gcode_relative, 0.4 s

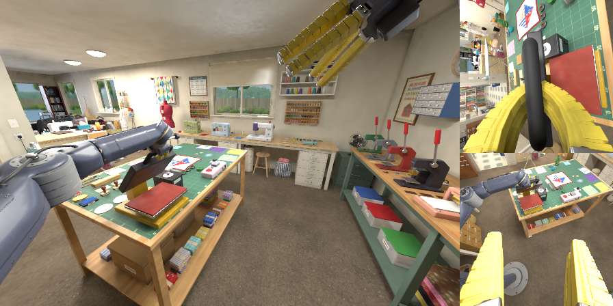R 429 -205 1575, 60 45 -66, 55 -83 -8, 110. L 931 253 1254, 70 31 -64, -37 -61 -70, 0. Camera 112 -13 1528, 94 -14 -32, -15 -99 0

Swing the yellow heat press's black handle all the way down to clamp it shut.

T1 G91 G1 X-0.1 Y-0.2 Z0.0
T2 G91 G1 X-25.2 Y-42.6 Z-72.8 A3.4 B-2.0 C-0.2 S0.0
